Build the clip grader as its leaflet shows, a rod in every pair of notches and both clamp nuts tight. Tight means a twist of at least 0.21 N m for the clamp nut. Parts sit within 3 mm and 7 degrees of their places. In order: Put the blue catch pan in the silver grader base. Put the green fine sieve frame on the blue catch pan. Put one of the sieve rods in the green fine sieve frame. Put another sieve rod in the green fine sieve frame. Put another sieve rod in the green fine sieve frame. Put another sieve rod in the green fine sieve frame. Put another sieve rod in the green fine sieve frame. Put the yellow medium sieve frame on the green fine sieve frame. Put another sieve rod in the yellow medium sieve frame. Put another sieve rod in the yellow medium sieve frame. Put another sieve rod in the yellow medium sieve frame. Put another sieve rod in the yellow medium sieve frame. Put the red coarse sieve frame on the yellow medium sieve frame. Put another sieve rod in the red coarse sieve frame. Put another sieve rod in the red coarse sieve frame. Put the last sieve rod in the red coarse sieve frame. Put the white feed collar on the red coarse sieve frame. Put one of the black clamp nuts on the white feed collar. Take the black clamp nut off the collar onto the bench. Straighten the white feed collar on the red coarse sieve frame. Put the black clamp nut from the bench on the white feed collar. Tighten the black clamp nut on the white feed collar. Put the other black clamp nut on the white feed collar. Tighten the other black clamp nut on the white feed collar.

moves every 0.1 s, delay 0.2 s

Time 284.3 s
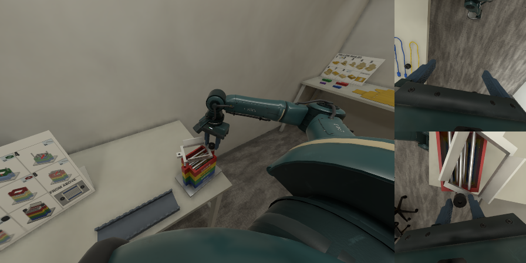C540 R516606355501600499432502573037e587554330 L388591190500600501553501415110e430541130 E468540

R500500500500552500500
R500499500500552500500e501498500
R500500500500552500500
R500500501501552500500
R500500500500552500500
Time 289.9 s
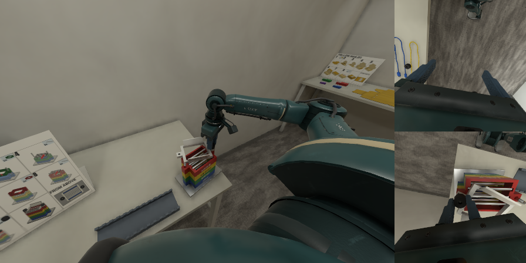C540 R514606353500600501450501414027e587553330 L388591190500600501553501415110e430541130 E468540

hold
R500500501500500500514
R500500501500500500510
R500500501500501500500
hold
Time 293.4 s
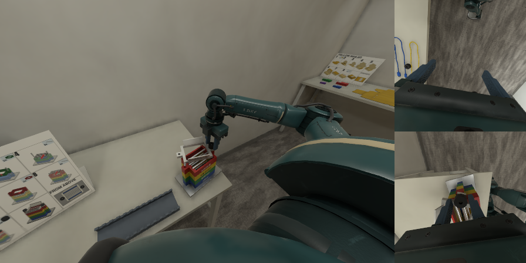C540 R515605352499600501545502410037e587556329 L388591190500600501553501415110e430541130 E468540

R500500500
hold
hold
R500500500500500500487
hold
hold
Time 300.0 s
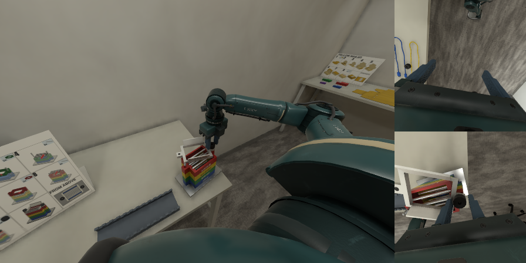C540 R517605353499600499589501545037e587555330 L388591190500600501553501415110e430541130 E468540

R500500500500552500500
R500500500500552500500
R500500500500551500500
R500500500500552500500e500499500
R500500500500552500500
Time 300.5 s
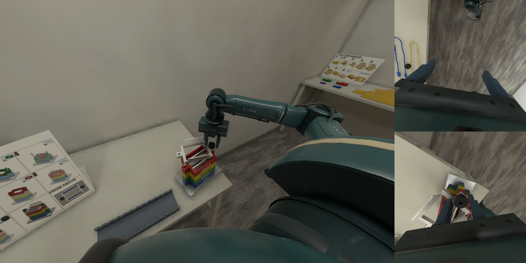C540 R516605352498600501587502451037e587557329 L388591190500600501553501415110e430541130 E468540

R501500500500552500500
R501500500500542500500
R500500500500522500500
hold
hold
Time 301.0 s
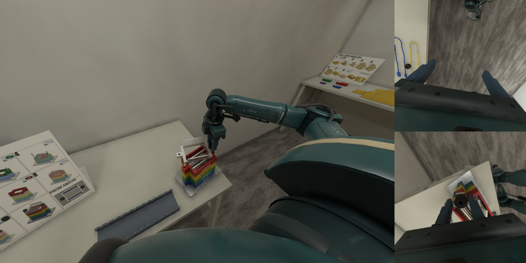C540 R515605352499600502527502404037e587557329 L388591190500600501553501415110e430541130 E468540

hold
R500500500500500500487
hold
hold
hold
R500500501500490500500
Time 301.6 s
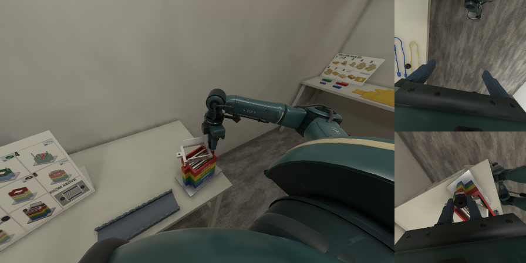C540 R515606352499600501527502404028e587557329 L388591190500600501553501415110e430541130 E468540

R500500501500468500496
R500500501500452500500
R500500502500446500500
R500500501500446500500
R500500501500445500500
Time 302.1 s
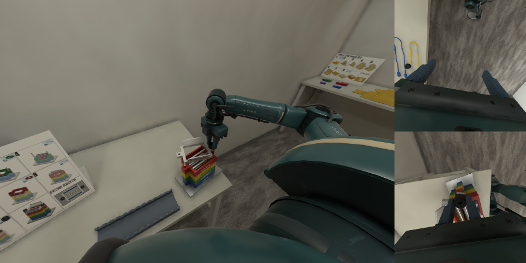C540 R516606352499600501577501437027e587557329 L388591190500600501553501415110e430541130 E468540

R500499501500446500500
R500499501500446500500
R500499501500447500500e501494501
R500499501500446500500
R501500501500446500500
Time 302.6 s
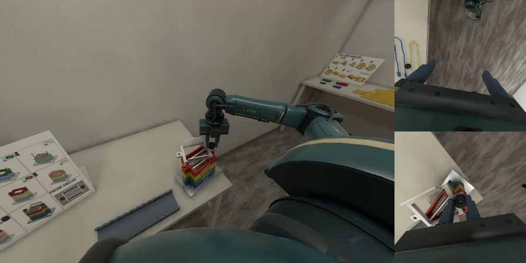C540 R517605353499600499597501524027e587555329 L388591190500600501553501415110e430541130 E468540

R501500501500446500500
R501500501500445500500
R501500501500445500500
R501500501500446500500
R500500501500446500500
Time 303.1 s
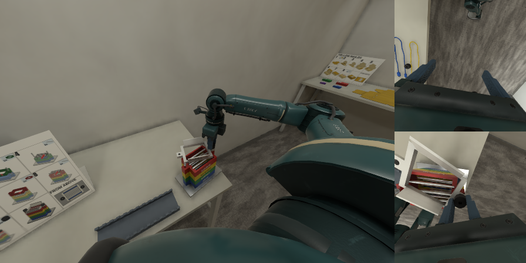C540 R517605354500600498531502595027e587555330 L388591190500600501553501415110e430541130 E468540

R500500501500446500500
R501500501500445500500
R501500501500446500500
R501500501500447500500
R500500501500445500500e500495501
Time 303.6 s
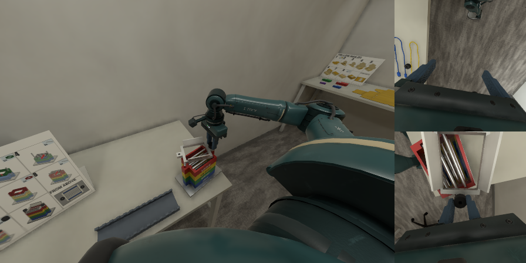C540 R516605355501600499428502569027e587554330 L388591190500600501553501415110e430541130 E468540

R500500502500446500500
R500500502500446500500
R500500502500446500500
R500500501500456500500
R500500501501478500500
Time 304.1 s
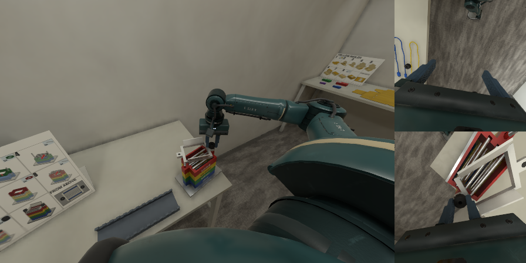C540 R514605354501600500403501474027e587553330 L388591190500600501553501415110e430541130 E468540

R500500501501494500500
hold
hold
R500498501
R500497501
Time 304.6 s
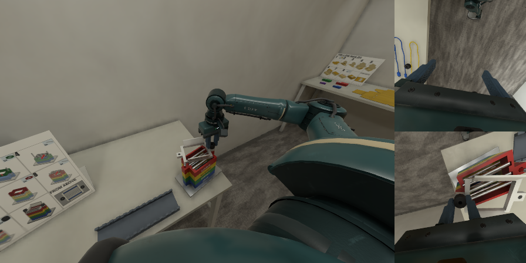C540 R514605354501600501411502455027e587553330 L388591190500600501553501415110e430541130 E468540

R501496501
R501496501
hold
hold
hold
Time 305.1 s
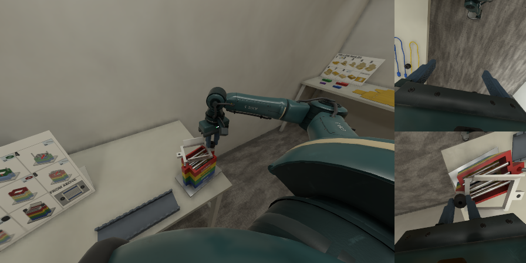C540 R514604354501600501411501455027e587552330 L388591190500600501553501415110e430541130 E468540

R500489501
R498478500500501500500
R487470496500506500500
R475468491500512500500
R463476487500520500500
R456487484499528500500
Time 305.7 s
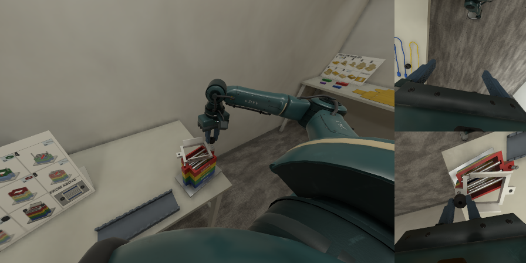C540 R511594353501600501408501461027e582551333 L388591190499600501553501415110e430541130 E468540

R452498483499531500500
R450505482500532500500e454498514
R450511483501532500500e456495511
R452514485501532501500
R455519485500532501500
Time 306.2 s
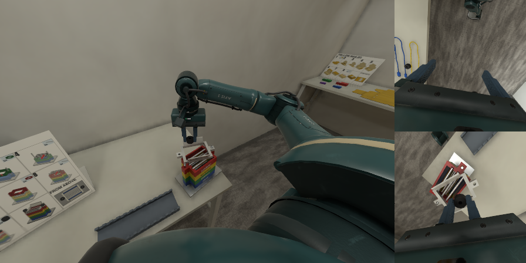C540 R486590345502600500401502514027e558551342 L388591190499600501553501415110e430541130 E468540

R458523486500532501500
R460528485500532501500
R463531486500532501500
R465536487500532501500
R467539489500532501500
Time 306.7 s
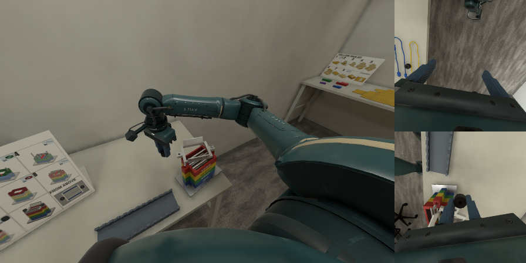C540 R463602337502600499426502567027e536558341 L388591190499600501553501415110e430541130 E468540

R469542490500532500500
R472544492500532500500
R479548494501532501500
R487548497501530501500
R494540500500519501500
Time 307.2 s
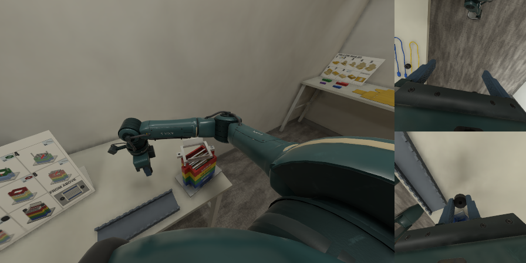C540 R447627332501600499483502599027e521570333 L388591190500600501553501415110e430541130 E468540

R498531501500508501500
R500521501
R501513501
R501506500
R500502500
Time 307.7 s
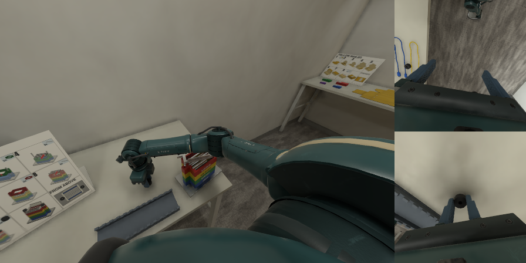C540 R445642331500600499501501600027e519577329 L388591190500600501553501415110e430541130 E468540

hold
hold
R500500501500500500523
hold
R500500500
hold
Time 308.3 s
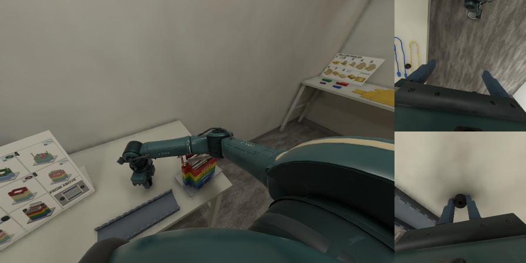C540 R445643332500600499501501600041e519577329 L388591190500600501553501415110e430541130 E468540

hold
hold
R500496500
R500488501
R500483501
R500484501
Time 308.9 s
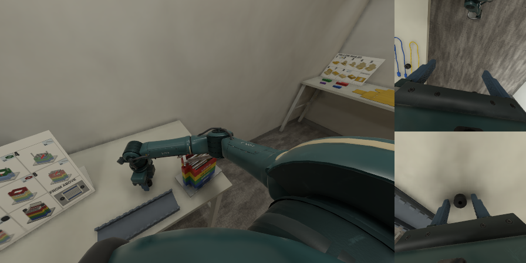C540 R445642331500600499501501600050e519576330 L388591190500600501553501415110e430541130 E468540

R500489501
R500495500
hold
hold
R501491502500507500540
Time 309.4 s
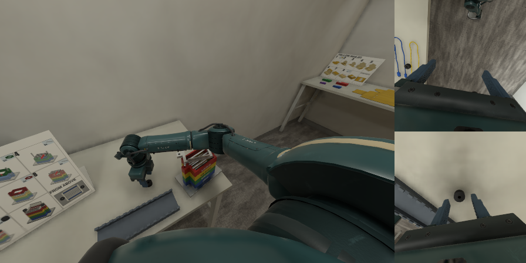C540 R445636332500600499501501600050e519574331 L388591190500600501553501415110e430541130 E468540

R503480505500516500540
R506467508500525500540
R509459509500532500540
R512456509500535500539
R514457510500536499500
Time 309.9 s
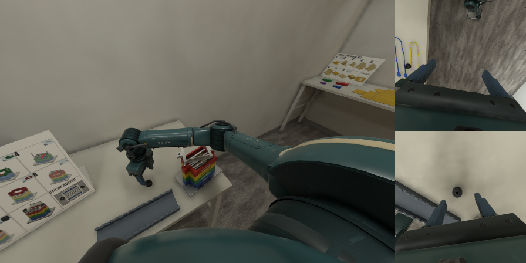C540 R448625334499600499529501596075e522570334 L388591190500600501553501415110e430541130 E468540

R517459510500536499500
R521459510500536500500e518474513
R525462509500536500500e524463516
R527466508499536500500e525466513
R531469508499537499500e530469510
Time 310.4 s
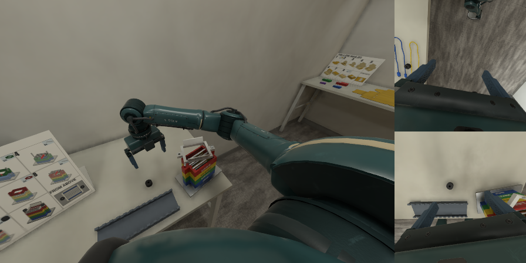C540 R457602338499600500583501556110e531558340 L388591190500600501553501415110e430541130 E468540

R534472509500537499500e533474507
R537476509500536500500e537476504
R539479509499536500500e538481501
R542482509499536500500
R543487510499536499500
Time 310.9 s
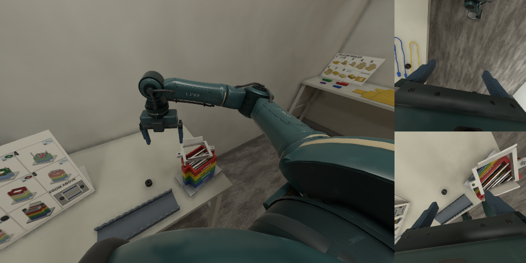C540 R475586342498600501600502491110e550544343 L388590190500600501553501415110e430541130 E468540

R544493511500536499500
R544498511500536499500
R545505511500536500500
R543512512500535500500
R537520512500534500500
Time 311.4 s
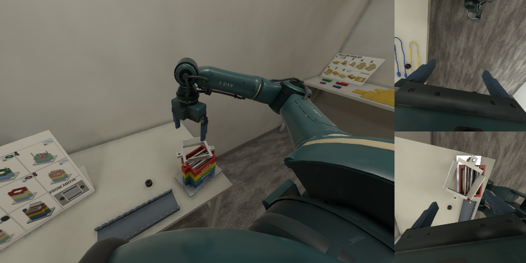C540 R498582346499600501571501430110e573543338 L388591190500600501553501415110e430541130 E468540

R528525510500531500500
R516524506499521499500
R506519503500510499500
R501511501
R500504500500501500500
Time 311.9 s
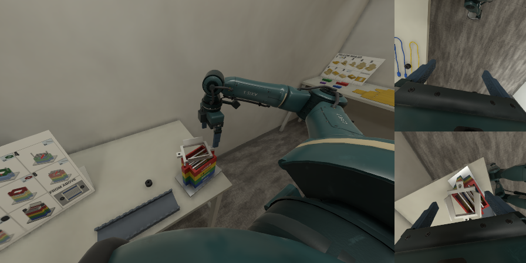C540 R512593351500600501527501404110e584546332 L388591190499600501553501415110e430541130 E468540

hold
hold
hold
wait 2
R500509499500499500500
R500520497
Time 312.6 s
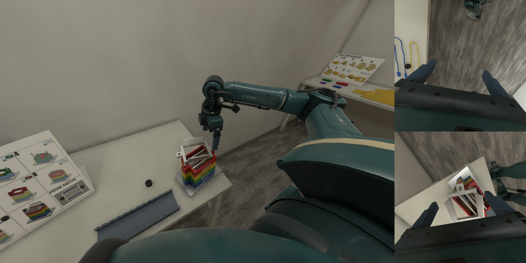C540 R512595351500600501525501403110e585546332 L388591190500600501553501415110e430541130 E468540

R500528497
R500530499
R500523500500499501500
R500515500
R500507500
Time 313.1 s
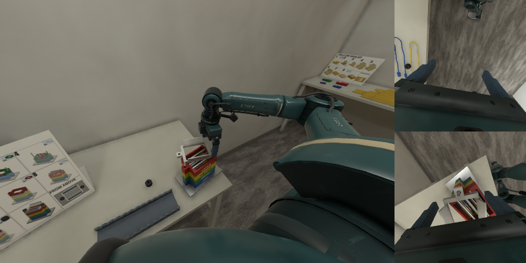C540 R512607351500600501526501403110e585550332 L388591190500600501553501415110e430541130 E468540

R500502500
hold
hold
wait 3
R500500500500500500465
hold
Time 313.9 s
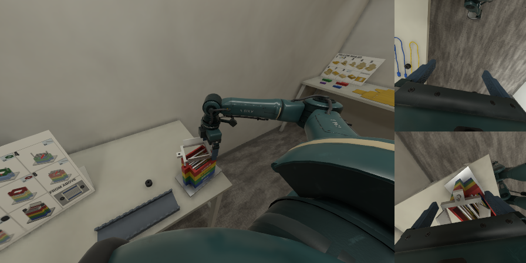C540 R512609351499600501526501404110e585551331 L388591190500600501553501415110e430541130 E468540

hold
hold
hold
hold
R500498500
R500495500
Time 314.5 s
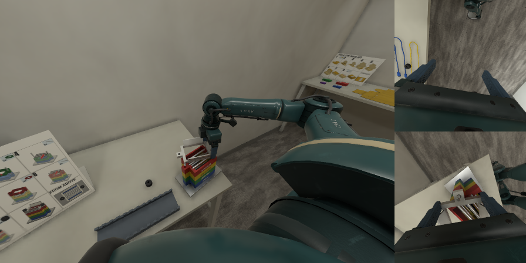C540 R512609351499600501526501404091e585551331 L388591190500600501553501415110e430541130 E468540

R500492500
R500491500
R500493500
hold
hold
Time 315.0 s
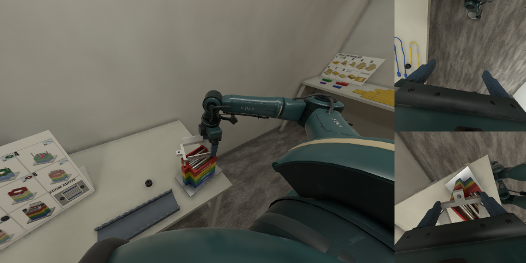C540 R512606351499600501526501404091e585550332 L388591190500600501553501415110e430541130 E468540

hold
R500491500e499493501
R500484499
R499487498500496500500
R497493497500492500500
R497497496500490500500
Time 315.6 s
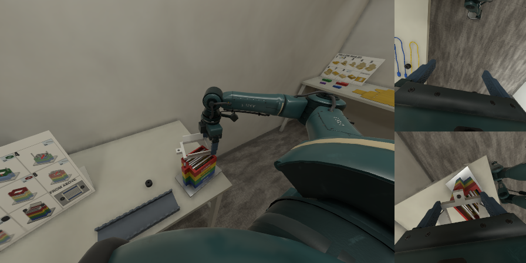C540 R512602350499600501527502404091e585548332 L388591190500600501553501415110e430541130 E468540

R497498496500490500500
R497499496500490500500
R497498497500490500500
R497498497500490500500
R497498496500489500500
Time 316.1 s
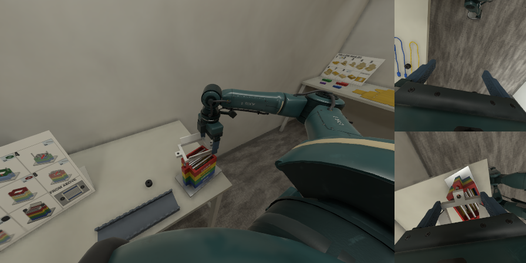C540 R511600348499600501546501411091e584548332 L388591190500600501553501415110e430541130 E468540

R497499496500489500500
R497499496500490500500
R497500497500492500500
R498501498500495501500
hold
